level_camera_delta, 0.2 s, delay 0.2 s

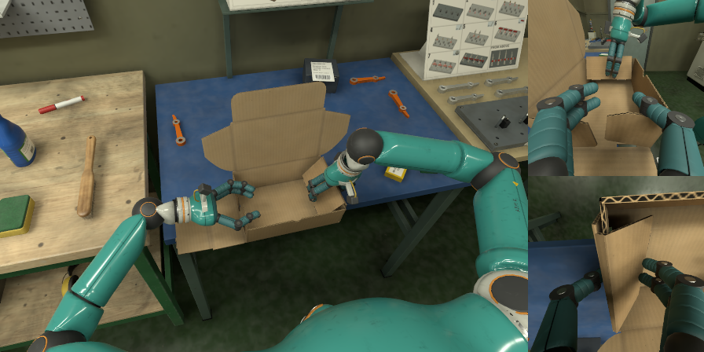R 192 710 522, -11 97 22, -97 -5 -25, 45, tips 0 -19 145, 12 44 146, -12 40 146. L -14 669 453, 95 17 25, 24 6 -97, 46, tips 0 32 145, 12 -33 146, -12 -30 146. Base. Camera 1608, 2 78 63, 100 -3 0

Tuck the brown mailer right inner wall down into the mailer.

R493482495496500509546t500473499i500519499m500510500 L499505501499500499503t500502500i500500500m500498501 B500500500
